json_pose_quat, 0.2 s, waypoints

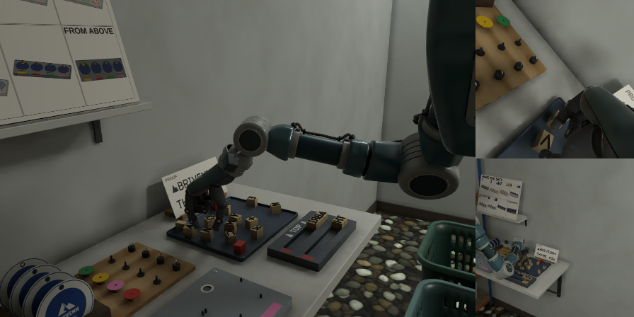R 529 -220 43, 0 0 -100, 97 25 0, 15, tips 15 25 124, 15 68 125, 6 43 74, -10 40 66, -21 39 60. Base. Camera 87 390 412, 49 -83 -29, -87 -50 -3
{"arm": {"position": [0.529, -0.220, 0.043], "rotation": [0.000, 0.613, 0.790, -0.001], "gripper": 0.015, "thumb": [0.015, 0.025, 0.124], "index": [0.015, 0.068, 0.125], "middle": [0.006, 0.043, 0.074], "ring": [-0.010, 0.040, 0.066], "little": [-0.021, 0.039, 0.060]}, "base": [0.000, 0.000, 0.000]}

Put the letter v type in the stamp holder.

{"arm": {"position": [0.528, -0.220, 0.039], "thumb": [0.015, 0.026, 0.124], "little": [-0.021, 0.039, 0.059]}}
